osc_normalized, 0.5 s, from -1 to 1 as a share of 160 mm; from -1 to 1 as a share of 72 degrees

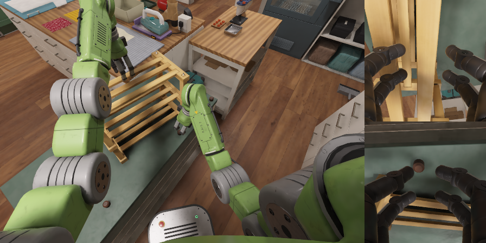R 504 -98 132, 12 12 -99, -67 74 1, 25, tips 18 -21 146, 18 20 146, -18 21 147, -18 -21 147. L 682 126 350, 0 0 -100, 87 49 0, 48, tips 18 32 147, 18 -32 147, -18 -32 147, -18 32 147. Base. Camera 104 -14 804, 54 -10 -84, -19 -98 0

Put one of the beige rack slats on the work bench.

[0.002, 0.006, 0.001, 0.000, 0.000, 0.000, 0.60, 0.000, 0.000, 0.000, 0.000, 0.000, 0.000, 0.000, 0.000, 0.000, 0.000, 0.000, 0.000, -0.003, 0.011, -0.018, 0.000, 0.000, 0.000, 0.29, 0.000, -0.018, 0.000, 0.000, 0.016, 0.001, 0.000, 0.016, 0.000, 0.000, -0.017, 0.001, 0.000, 0.000, 0.000]
